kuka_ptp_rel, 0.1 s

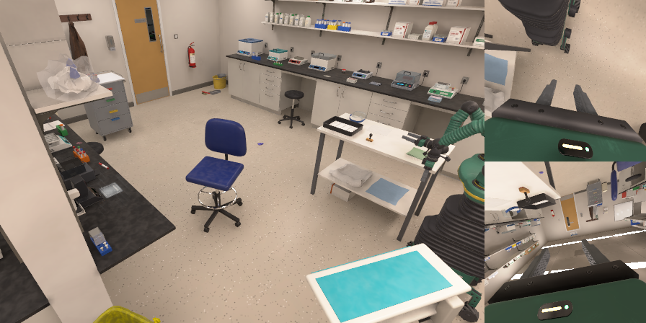R joints 1 41 22 135 29 -92 -15, 587 -161 263, 97 -25 0, 25 97 0, 76. L joints 47 14 48 133 -16 39 14, 367 209 164, 0 0 -100, 0 100 0, 42. Torso joints 707. Base. Camera 340 2166 1261, 53 -65 -54, -77 -63 0

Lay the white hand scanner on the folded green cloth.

SET_base({forward -0.3, left 26.8, turn_left 0.43})
